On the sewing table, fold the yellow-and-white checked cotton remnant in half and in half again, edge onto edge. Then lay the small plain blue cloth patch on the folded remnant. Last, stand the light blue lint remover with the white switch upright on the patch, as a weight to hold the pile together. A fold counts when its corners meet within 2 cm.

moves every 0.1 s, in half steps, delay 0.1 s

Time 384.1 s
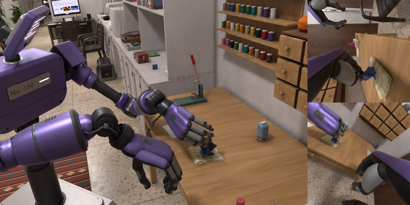C525 R487681454500600500600500509046t527546718i537618720m507618719r478619712l452622691e335618419 L547694538582557499496507600000t525430718i537408721m507411718r478412713l452408691e442702671

hold
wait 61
L489500503
L477502505
L467502509
L463502511e487514498
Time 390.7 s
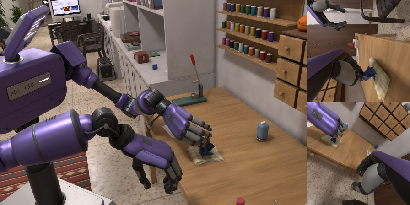C525 R487681454500600500600500509046t527546718i537618720m507618719r478619712l452622691e335618419 L544695538582557499497508600000t525430718i537408721m507411718r478412713l452408691e441703671

L462502512e486516497
L460506514
L462506512
L463508511
L467508509
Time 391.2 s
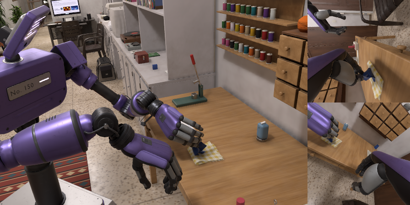C525 R487681454500600500600500509046t527546718i537618720m507618719r478619712l451622691e335618419 L534696541582557498497508600000t525430718i537408721m507411718r478412713l452408691e437708676

L472510511
L479508507
L484504504
L490502501
L496502501
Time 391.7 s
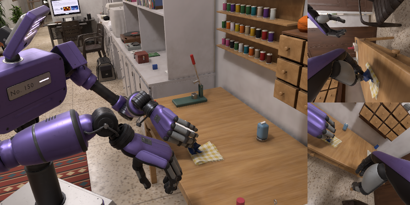C525 R487681454500600500600500509046t527546718i537618720m507618719r478619712l451622691e335618419 L528697543582557498497508600000t525430718i537408721m507411718r478412713l452408691e434710678

hold
hold
hold
hold
hold
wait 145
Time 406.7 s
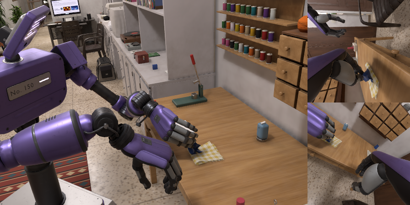C525 R487681454500600500600500509046t527546718i537618720m507618719r478619712l452622691e335618419 L528697543582557499496507600000t524430718i537409721m507411718r478412713l452408691e434710678

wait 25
R496490507510502502500t500504500i500496500m500496500r500497500l500497500 L503474500498498507500
R493482515520506500500t500506499i500497499m500499499 L510444502498496516500
R490472521528508500500t500503500i500497500m500497500 L518412502497494525500
R488470525533510502500t500505499i500497499m500499500r500499500 L521402502497492531500
R493470527534512501500t499500501i500500501 L520404500495490535500
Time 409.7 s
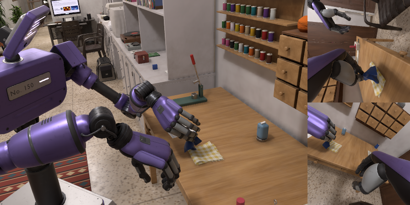C525 R486676459500599515600499504038t527550717i537614719m507615719r478616712l451619691e333620418 L531686544574567500492508599000t524430718i537409721m507411719r478412713l452408691e440704672

R497476528535512499500t500503500i500498500 L517418500494488537500
R495480527534510498500t500498500i500501500e508532506 L513432502492488535500
R498480524531510498500t500498500 L510444502492486532500
R498480524531510498500 L510450504491484531500
R500482525531510498500 L510450504491484531500
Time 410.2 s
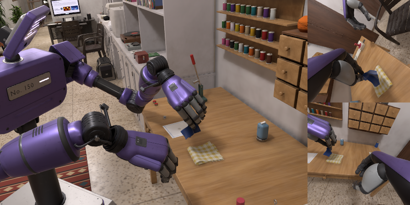C525 R486669468505590543600498494037t526550717i537614719m507614719r478615712l451619691e329626415 L533668545547588502479508598000t524430718i537409721m507411719r478412713l452408691e453685655

R500486525531510498500 L508452503491486531500
R498486527531510498500 L510454504492486530500
R497486525530510499500 L510454504492484530500
R500484525530510496500 L510454504491484528500
R501486527530508496500 L510460504488486528500
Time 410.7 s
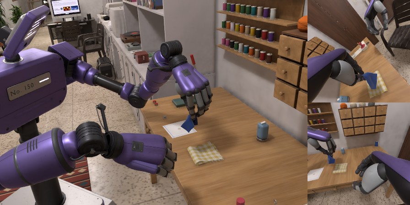C525 R487664476512575565599499484038t526550718i537614719m507614719r478615712l451619691e325634413 L535657545516599499464506593000t524430718i537409721m507411719r478412713l452408691e458670643

R501492527527508496500 L508466506487486527500
R501496527526508495500e505542511 L507474507484486527500
R501496527524508493500 L507478507483486525500
R501498524524506493500 L506484509480486525500e504490501
R502500525523506495500 L504488507478486524500e507494516
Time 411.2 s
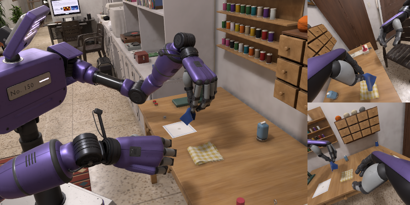C525 R488660484521557580597498476038t526550718i537614719m507614719r478615712l451619691e321644412 L536649546487598486452507587000t524430718i537409721m507411719r478412713l452408691e461660639

R505502526521508493500 L504490510478486524500e503502514
R504498527521508493500 L504488510478486524500e500502503
R502500525521506493500 L501488507478486527500
R502502525521506493500 L503492506480488528500
R504506527521508493500 L503496506481488527500
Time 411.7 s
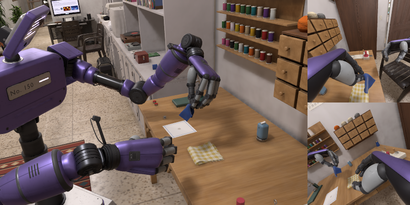C525 R491659491529539587595497470038t526550718i537614719m507614719r478615712l451619691e318653413 L536645547467587464440510579000t524429718i537409721m507411719r478412713l452408691e461663642

R505502528521508493500 L503494509481488527500
R502500528523506495500 L498490507481488527500
R504500527523506495500 L500492506481488527500
R504502527521508493500 L500496506480488528500e496516504
R505502528521508493500 L500496506480488528500e498518518
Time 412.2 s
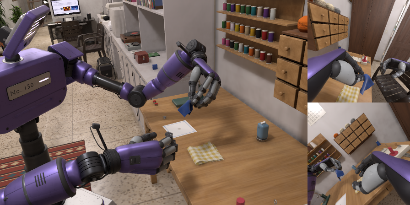C525 R493658498536520591593498463038t526550718i537614719m507614719r478615712l451619691e317664417 L536642547451567445429507570000t524429718i537409721m506411719r478412713l452408691e458669641

R502500528520506495500 L500494506483490525500
R502498525516506496500 L499492504487492521500
R501500516511504497500 L496496501490494515500
R498500510509504497500 L496500501494496511500
R497502508 L499500501497498506500
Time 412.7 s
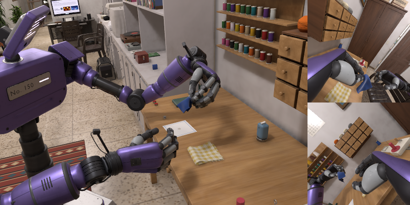C525 R495657504541505591591500459038t526550718i537614719m507614719r478615712l451619691e317672420 L536639548444548432423501564000t524429718i537409721m506411719r478412713l452408691e456676644

hold
hold
hold
R497498503
hold
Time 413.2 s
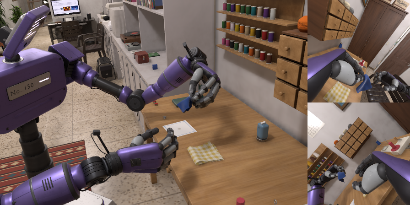C525 R495657504542503591591500458038t526550718i537614719m507614719r478615712l451619691e316673420 L536639548444547432423500564000t524429718i537409721m506411719r478412713l452408691e455676643

hold
hold
hold
hold
hold
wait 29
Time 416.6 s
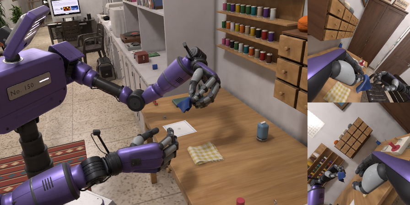C525 R495657504542503591591500458038t526550718i537614719m507614719r478615712l451619691e316673420 L536639548444547432423500564000t524429718i537409721m506411719r478412713l452408691e455676643

hold
hold
hold
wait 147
R501496510503502500500e518508516 L494500503496492501500
R503494517503504500500e521494510 L493500507491486503500e487532515
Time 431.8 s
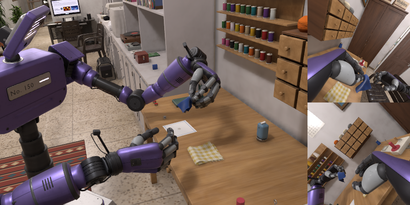C525 R495657504542503591591500458038t526550718i537614719m507614719r478615712l451619691e316673420 L536639548444547431422500563000t524429718i537409721m506411719r478412713l452408691e455676643

R502492523503506500500e524482505 L493504510491484503500e485538525
R501492521504504501500e523476500 L496502510491488503500e488528522
R497494523504502501500e520512517 L494502506490490504500e486524508
R497496520503504503500e514554537 L494504503491490506500
R502498523503508503500e513588557 L493504507490484504500
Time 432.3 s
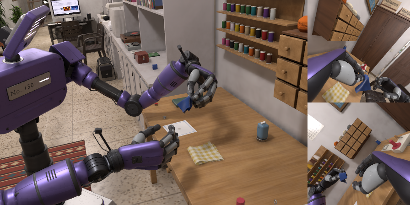C525 R497656509544499590590502456038t526550718i537614719m507614719r478615712l451619691e319666419 L536639549453541421415503552000t524429718i537409721m506411719r478412713l452408691e450687649

R508496523507512502500e517600572 L491502511486478505500e465550504
R509498533511510500500e523594578 L489506511484476507500e460560522
R511494534511510497500e526584584 L490506513483476505500e457558519
R512496533511510497500e526572584 L489506511483476505500e452554513
R509492533513512496500e524564585 L487504510483474505500e453552518
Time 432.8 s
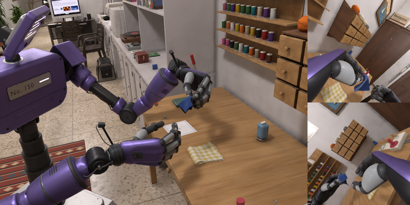C525 R501655513552496585585507448038t526550718i537614719m507614719r478615712l451619691e321692436 L535639551472528408405504531000t524429718i537409721m506411719r478412713l452408691e439703653

R509494535513510499500e524558585 L489506508483474508500e456548526
R512496536511510500500e526554589 L490506510482476507500e457544528
R512496533510510499500e524542582 L490506507483478505500e461536523
R508494528509508497500e522532571 L489504505487482504500e470528524
R505494523509506497500e518524558 L489502503490486504500e477518511
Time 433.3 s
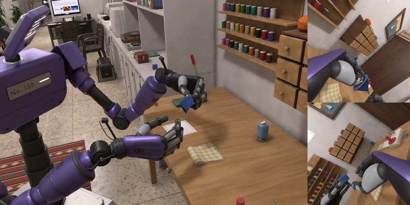C525 R505653519560489579580512441038t526550718i537614719m507614719r478615712l451619691e325708458 L535639553494514401400501506000t524429718i537409721m506411719r478412713l452408691e425717661

R504498518507506499500e516514543 L491502503491490503500e482512493
Re514506526 L494502500496494501500
L496500499
hold
hold
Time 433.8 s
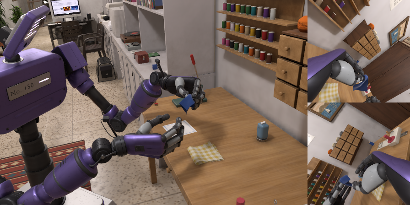C525 R507652522562486577578514439038t526550718i537614719m507614719r478615712l451619691e326713468 L534639554502509400400500498000t524429718i537409721m506411719r478412713l452408691e419722662

L499500501500502500500
hold
R497498503
R497498506
hold
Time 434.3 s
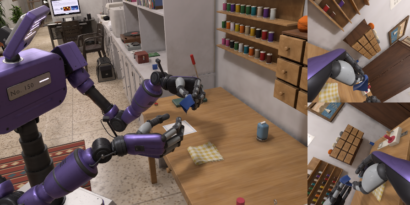C525 R507652522562486577578514439038t526550718i537614719m507614719r478615712l451619691e326713468 L534639554501509400400500499000t524429718i537409721m506411719r478412713l452408691e420722662

hold
hold
hold
hold
hold
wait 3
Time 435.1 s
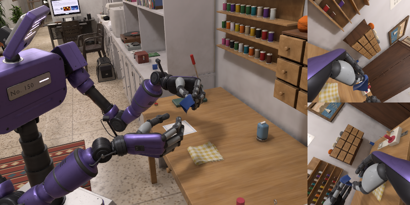C525 R507652522562486577578514439038t526550718i537614719m507614719r478615712l451619691e326713469 L534639554501509400400500499000t524429718i537409721m506411719r478412713l452408691e420722662

hold
hold
hold
hold
hold
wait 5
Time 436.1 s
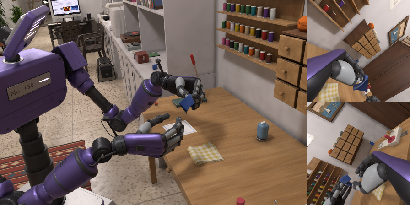C525 R507652522562486577578514439038t526550718i537614719m507614719r478615712l451619691e326713469 L534639554501509400400500499000t524429718i537409721m506411719r478412713l452408691e420722662

hold
hold
hold
hold
hold
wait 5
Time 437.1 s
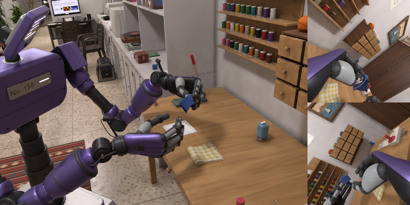C525 R507652522562486577578514439038t526550718i537614719m507614719r478615712l451619691e326713469 L534639554501509400400500499000t524429718i537409721m506411719r478412713l452408691e420722662

hold
hold
hold
hold
hold
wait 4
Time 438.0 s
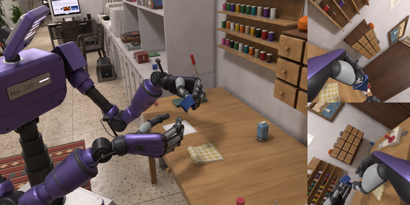C525 R507652522562486577578514439038t526550718i537614719m507614719r478615712l451619691e326713469 L534639554501509400400500499000t524429718i537409721m506411719r478412713l452408691e420722662

hold
hold
hold
hold
hold
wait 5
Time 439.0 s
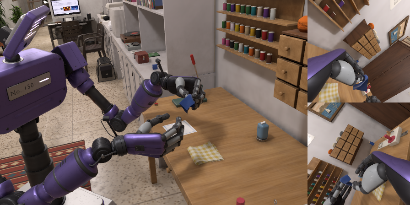C525 R507652522562486577578514439038t526550718i537614719m507614719r478615712l451619691e326713469 L534639554501509400400500499000t524429718i537409721m506411719r478412713l452408691e420722662

hold
hold
hold
hold
hold
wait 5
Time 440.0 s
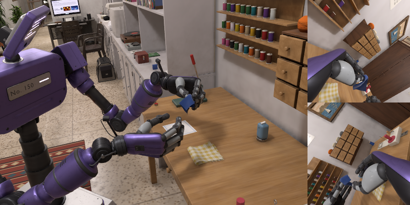C525 R507652522562486577578514439038t526550718i537614719m507614719r478615712l451619691e326713469 L534639554501509400400500499000t524429718i537409721m506411719r478412713l452408691e420722662

hold
hold
hold
hold
hold
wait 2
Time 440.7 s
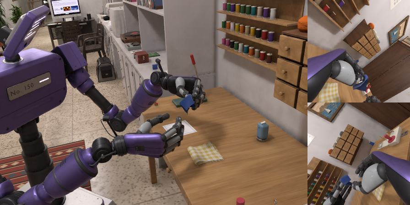C525 R507652522562486577578514439038t526550718i537614719m507614719r478615712l451619691e326713469 L534639554501509400400500499000t524429718i537409721m506411719r478412713l452408691e420722662

hold
hold
hold
hold
hold
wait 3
